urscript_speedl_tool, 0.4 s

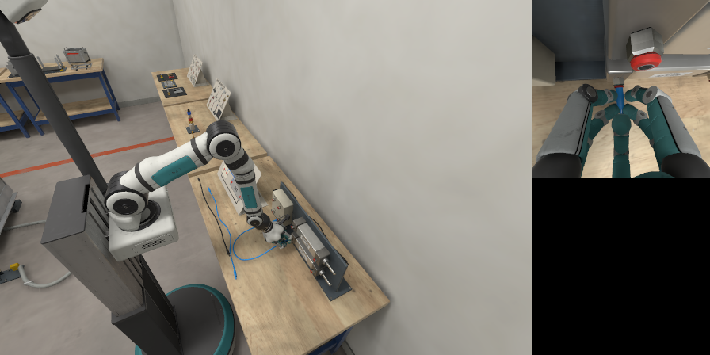R 94 1012 694, 55 83 5, -41 33 -85, 19, tips 0 -23 146, 21 -7 147, 6 7 142, 12 -17 93, -9 -4 142. Base. Camera 1090, 0 65 76, 100 -1 0

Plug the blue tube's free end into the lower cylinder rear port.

speedl(in_tool([-0.001, 0.001, -0.002, 0.00, 0.00, 0.00]), a=5)
rq_move(221)
set_thumb([0.000, 0.014, -0.005])
set_index([0.000, 0.000, 0.000])
set_middle([0.037, 0.045, 0.026])
set_ring([0.000, 0.000, 0.000])
set_little([-0.055, -0.024, 0.027])
set_base([0.000, 0.000, 0.000])
